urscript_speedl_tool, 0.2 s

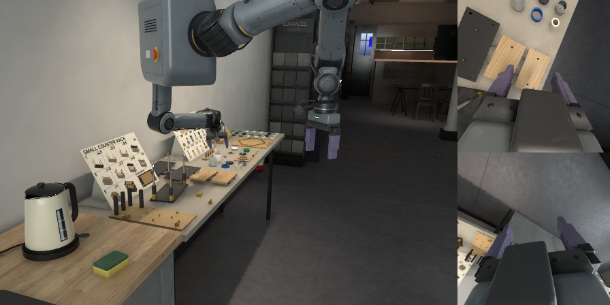R 293 295 1115, 0 100 0, 46 0 -89, 94. L -46 494 1943, 14 85 51, 99 -10 -11, 80. Base. Camera 690, 0 26 96, 100 -2 0

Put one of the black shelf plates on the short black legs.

speedl(in_tool([0.000, 0.000, 0.000, 0.00, 0.00, 0.00]), a=5) # right
rq_move(0) # right
speedl(in_tool([-0.030, -0.129, 0.045, 0.23, -0.15, -0.59]), a=5) # left
rq_move(38) # left
set_base([0.000, 0.000, 0.00])
